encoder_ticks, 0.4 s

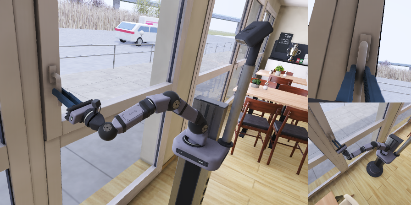R joints 19 48 65 -118 75 120, 599 -431 1236, 11 -94 32, -99 -12 1, 18. Torso joints 747. Camera 1063 300 1556, -80 -47 -37, -55 82 14
2263,2594,2786,705,2904,3414,18,747

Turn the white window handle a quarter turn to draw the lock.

2268,2555,2850,691,2890,3380,0,747
